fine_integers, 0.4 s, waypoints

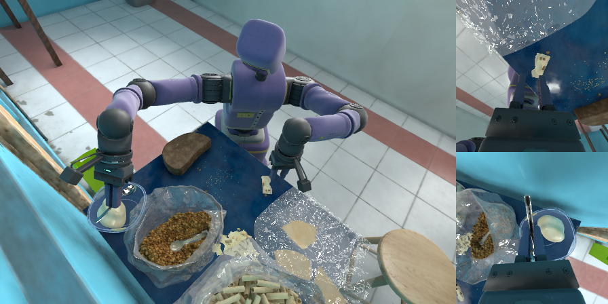R 531 -382 125, 59 -13 -80, -32 -94 -8, 6. L 429 32 67, 7 1 -100, 9 -100 0, 20. Camera 753 -176 632, -58 10 -81, 5 100 8
53057,-38191,12518,29038,-5218,9957,571,42869,3153,6663,-31324,-1422,-1097,2016

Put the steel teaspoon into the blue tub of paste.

54759,-39070,12411,29085,-4051,10752,0,42862,3146,6665,-31326,-1422,-1084,2016
